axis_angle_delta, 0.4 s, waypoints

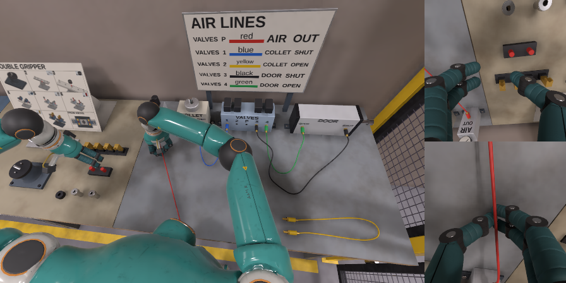R 473 144 28, -3 12 -99, -44 89 12, 0, tips 0 -6 145, 12 3 146, -12 3 146. L 348 321 164, 10 -1 -99, 16 99 1, 40, tips 0 29 145, 12 -28 147, -12 -28 146. Base. Camera 106 -171 732, 51 14 -85, 13 -99 -8

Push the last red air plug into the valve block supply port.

right position: -0.9 -0.6 0.0; rotation: -0.93 0.38 0.00 0.5; thumb: 0.0 0.2 -0.1; index: 0.0 -0.2 0.0; middle: 0.0 -0.1 -0.1
left position: 0.0 0.0 0.0; rotation: -0.62 -0.78 -0.10 0.1; gripper: 4.0; thumb: 0.0 0.0 0.0; index: 0.0 -0.1 0.0; middle: 0.0 0.0 0.0
base: 0.0 0.0 0.0
